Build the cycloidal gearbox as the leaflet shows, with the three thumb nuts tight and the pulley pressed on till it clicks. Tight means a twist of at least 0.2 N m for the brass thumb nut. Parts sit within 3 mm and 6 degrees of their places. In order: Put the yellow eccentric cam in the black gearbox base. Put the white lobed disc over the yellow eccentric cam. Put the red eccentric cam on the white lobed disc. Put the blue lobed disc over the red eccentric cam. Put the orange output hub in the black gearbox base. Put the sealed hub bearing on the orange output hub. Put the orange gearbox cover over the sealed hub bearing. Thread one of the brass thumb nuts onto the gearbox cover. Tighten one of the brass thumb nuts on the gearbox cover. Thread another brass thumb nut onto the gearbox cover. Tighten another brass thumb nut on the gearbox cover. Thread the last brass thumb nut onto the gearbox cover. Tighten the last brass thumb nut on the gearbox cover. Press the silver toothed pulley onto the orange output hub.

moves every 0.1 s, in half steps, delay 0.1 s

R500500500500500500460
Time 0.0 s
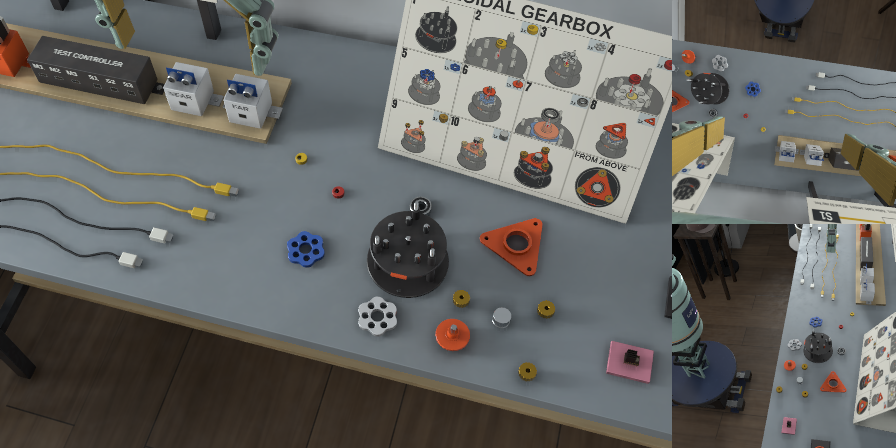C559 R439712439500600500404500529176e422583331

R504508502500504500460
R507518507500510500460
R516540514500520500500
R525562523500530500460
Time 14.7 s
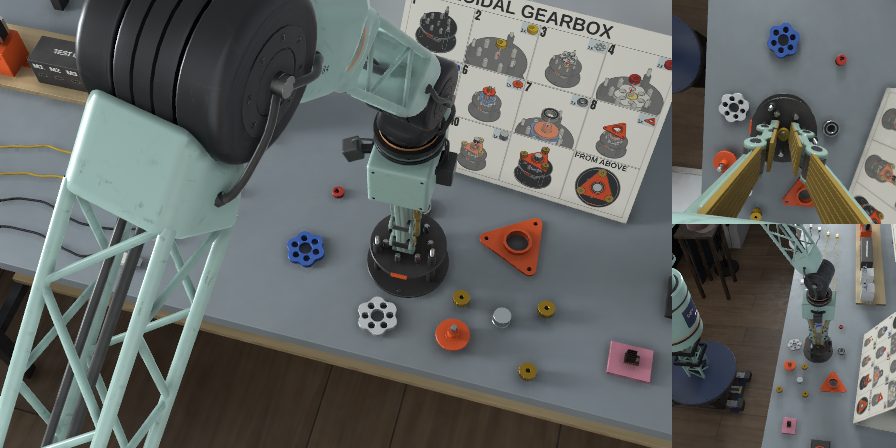C559 R507783411500600500530500595019e468608345

hold
hold
R500502502500500500510
R500502502500500500504
hold
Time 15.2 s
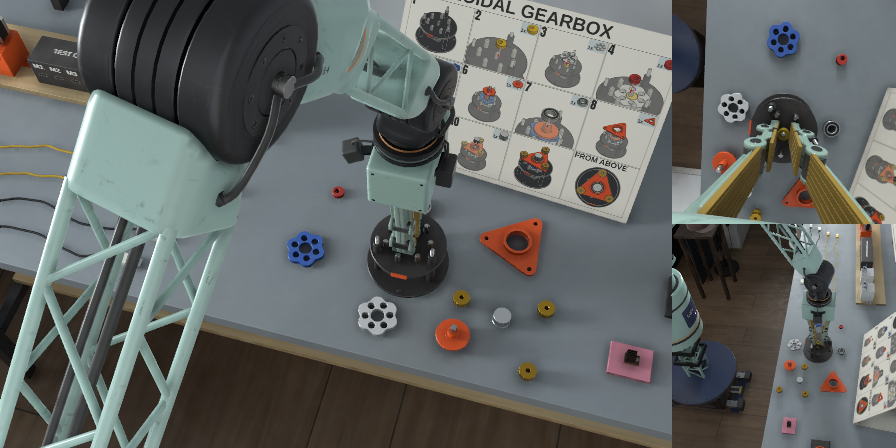C559 R507783411500600500530500596019e469608345

hold
hold
R500502500
R500496500
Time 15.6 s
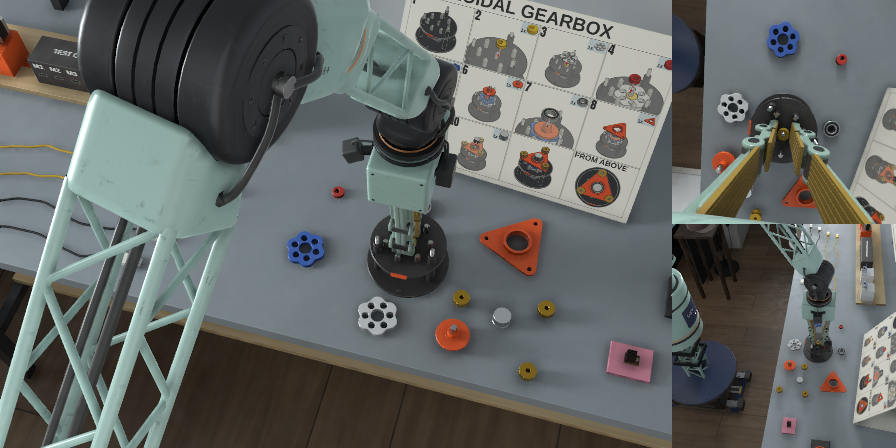C559 R507783411500600500530500595022e469608345

R500484500
R500468500
R500452500
R498446498500496500500
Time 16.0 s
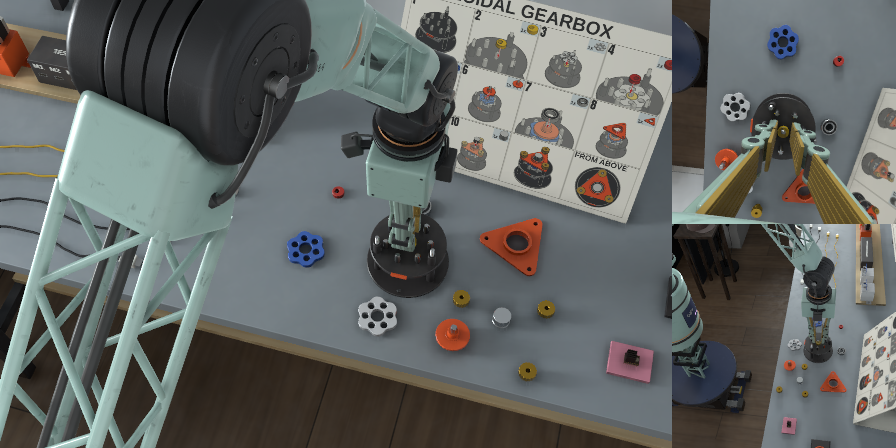C559 R507779411500600501530499596023e468607343

R497446494498488500500
R489454476498476500540
R476466453498464500540
R463482429500452500540
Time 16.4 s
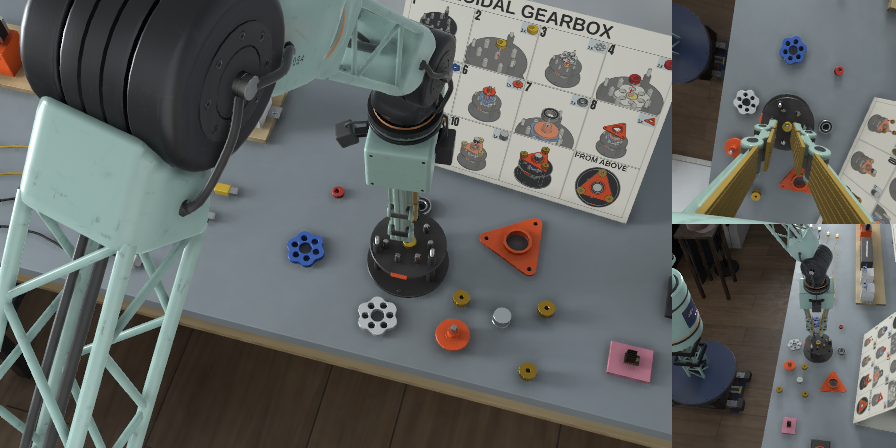C559 R505768408501600500518499598031e464600338

R456500416498446502536
R460522420498444502500
R466546435498446502500
R476564455496450501500
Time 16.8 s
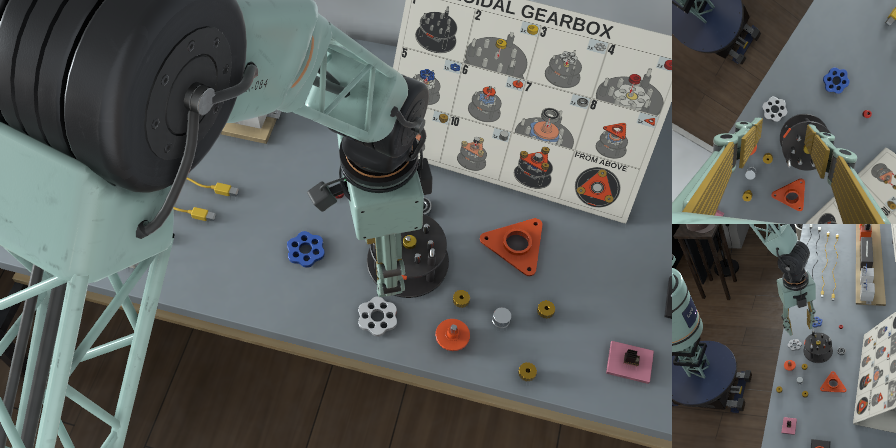C559 R497770392501600502478499598073e460591329

R487574474496456501500
R495572489498468502500
R498564498
R500550500498496500500
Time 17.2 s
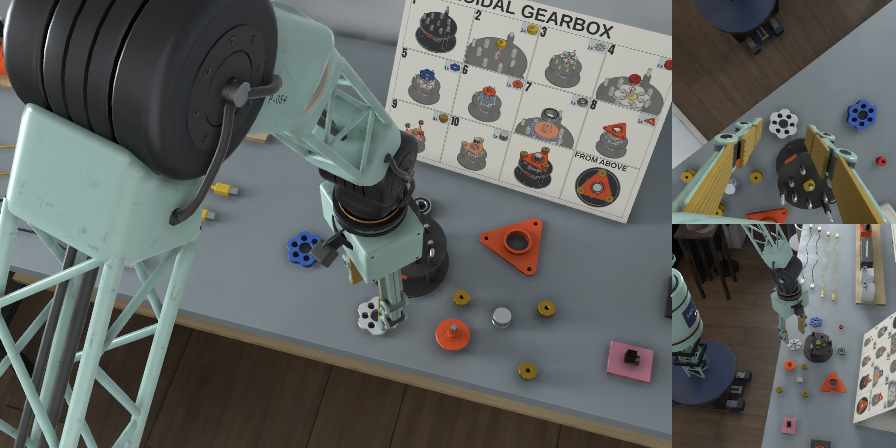C559 R495785387500600501452500588073e463597334

R500538500
R500524500
hold
hold
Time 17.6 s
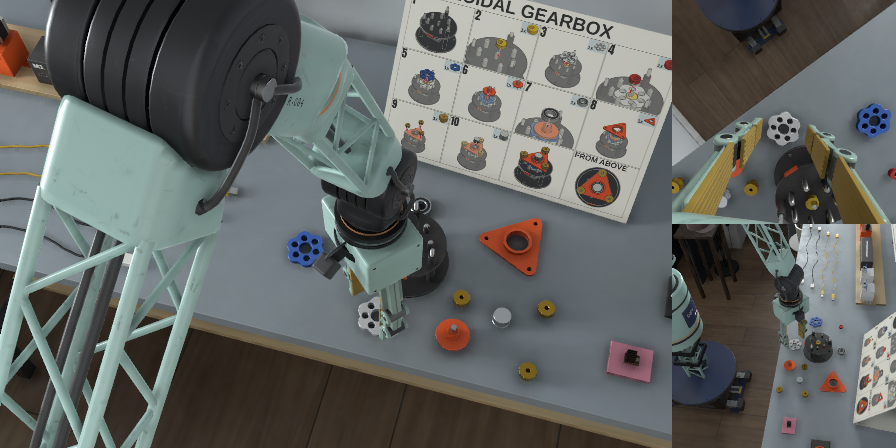C559 R495792387500600499451500587073e466603340

hold
R500510500
R500522500
R500528500
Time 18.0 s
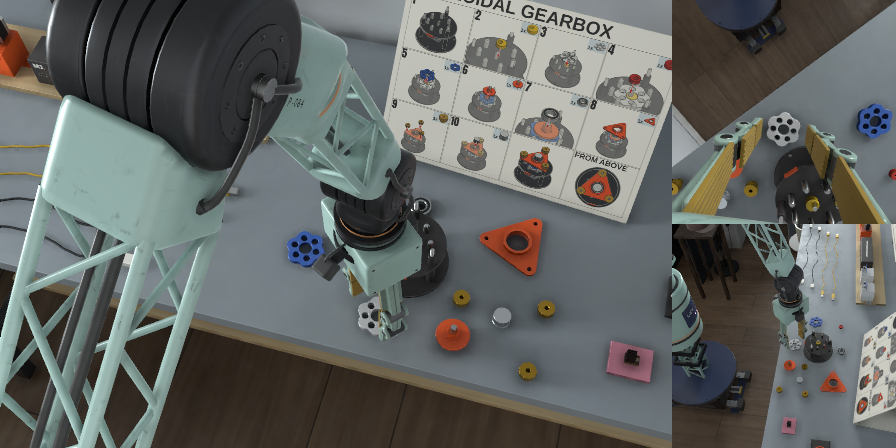C559 R494793387500600500451500587073e467603340

R500522498
R500512498
hold
hold
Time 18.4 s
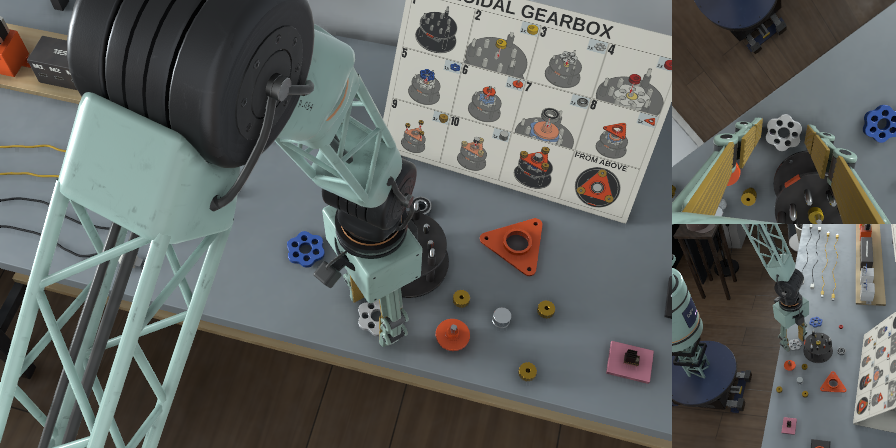C559 R495797387500600500451500587073e468606343

hold
R500500500500500500472
hold
hold
hold
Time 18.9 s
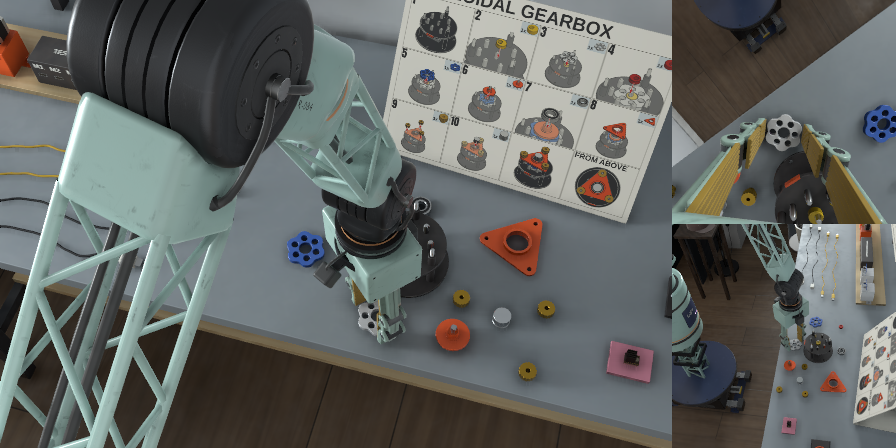C559 R495797387500600500451500587057e468606343

hold
hold
R500494500
R500482500
R500464500
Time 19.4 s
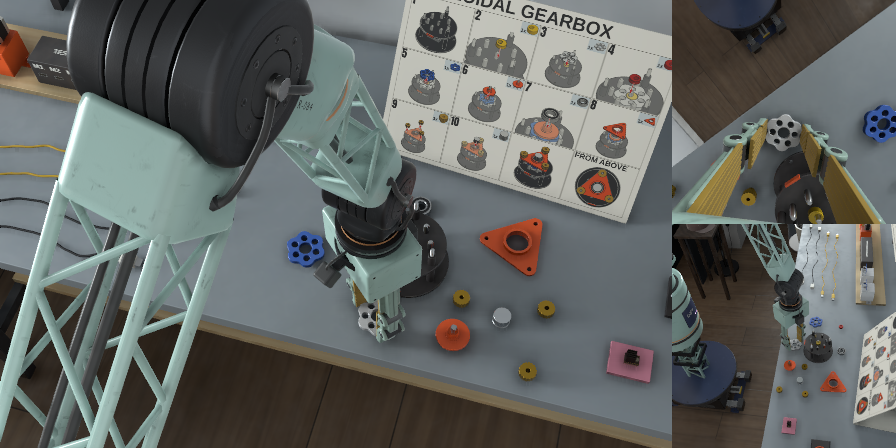C559 R495797387500600500451500587056e468606342

R500448500
R500434500500502500500
R500428502500506500500
R506424513500510502500
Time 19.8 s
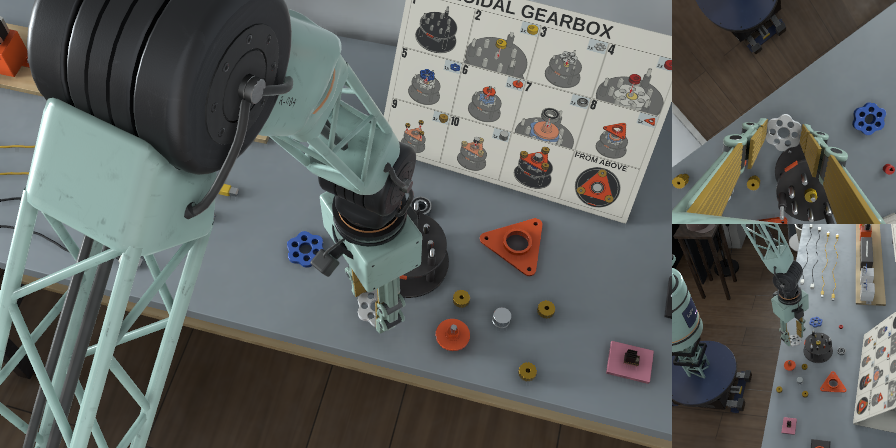C559 R495787387501600500452500588056e464599336

R518420533498516502500
R531428554498520502500
R541446574498520502500
R546474583500518500500
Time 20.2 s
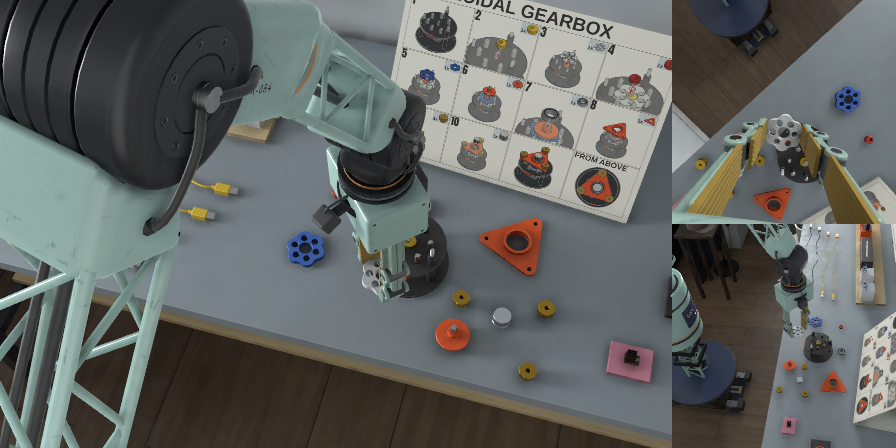C559 R498770393500600500462500592056e461592330

R544496580502518500500
R534518563502516498500
R521540539504512499500
R510548519504508497500
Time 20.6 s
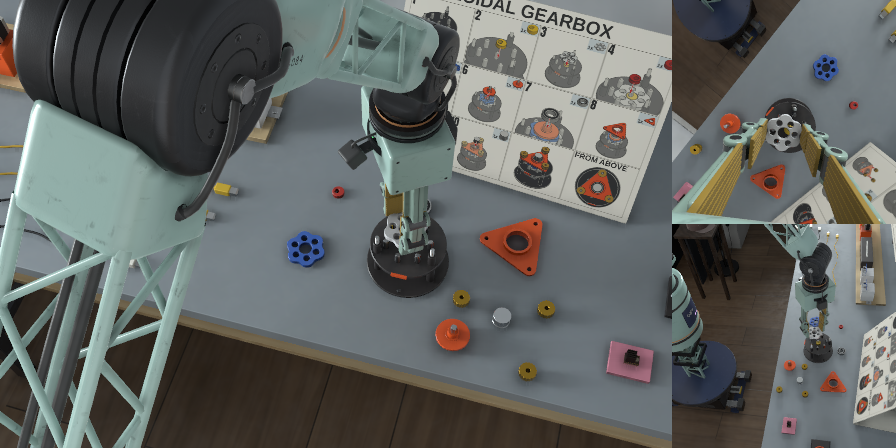C559 R506767408499600498474501596056e465600337

R503540506
R500526502
hold
hold
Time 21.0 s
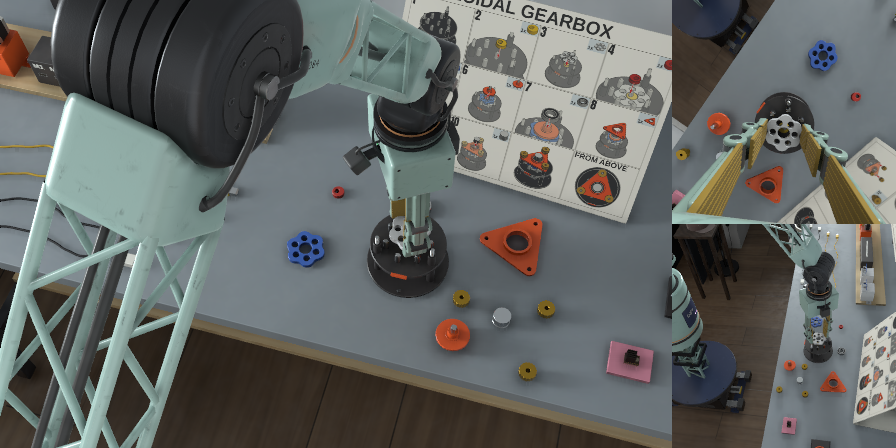C559 R508776410500600500477500597056e467604341

R500500500
hold
hold
R500504500
